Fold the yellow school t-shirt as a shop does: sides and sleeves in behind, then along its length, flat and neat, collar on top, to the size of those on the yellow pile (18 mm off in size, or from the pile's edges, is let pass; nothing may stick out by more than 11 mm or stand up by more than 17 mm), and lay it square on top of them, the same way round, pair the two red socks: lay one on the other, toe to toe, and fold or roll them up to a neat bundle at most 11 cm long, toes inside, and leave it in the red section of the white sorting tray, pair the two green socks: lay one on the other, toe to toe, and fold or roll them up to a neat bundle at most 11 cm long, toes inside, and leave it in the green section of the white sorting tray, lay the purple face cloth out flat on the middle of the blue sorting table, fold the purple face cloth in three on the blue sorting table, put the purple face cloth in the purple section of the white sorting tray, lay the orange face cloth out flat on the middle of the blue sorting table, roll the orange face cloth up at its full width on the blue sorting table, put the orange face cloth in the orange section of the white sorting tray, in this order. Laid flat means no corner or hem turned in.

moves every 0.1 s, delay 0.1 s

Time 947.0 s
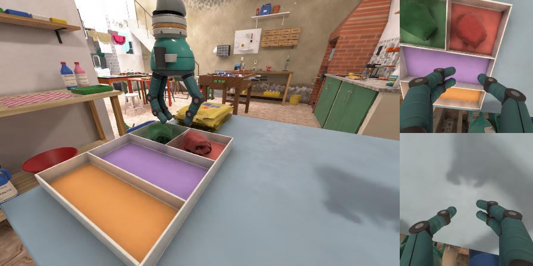C526 R574530279499600500599500485036t500473645i512526647m488526646e612452218 L488526323500600501590500457040t500529645i512472647m488473647e421439312 E529526

L507500488500505499500
L504500494
L501500498499501500500
hold
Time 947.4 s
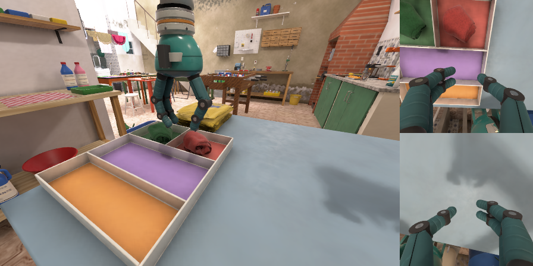C526 R574530279499600500599500485036t500473645i512526647m488526646e612452218 L491526319501600501587500451040t500529646i512472646m488472646e422439312 E529526

hold
E498499
E483496
E454491
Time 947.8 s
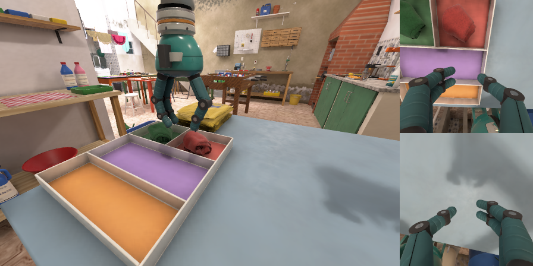C526 R574530279499600500599500486036t500473645i512526647m488526646e612452218 L490526319500600500587500451040t500529646i512472646m488472646e421439312 E528526

E420486
E390481
E373478
E372477
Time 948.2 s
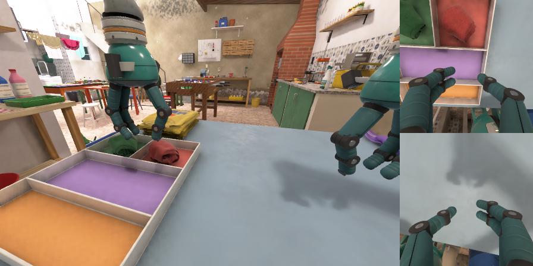C523 R557531297500600500599500513036t500473645i512526647m488526646e610453248 L466527313500600500597500477040t500529646i512472646m488472646e402440288 E513523

E388480
E417485
hold
hold
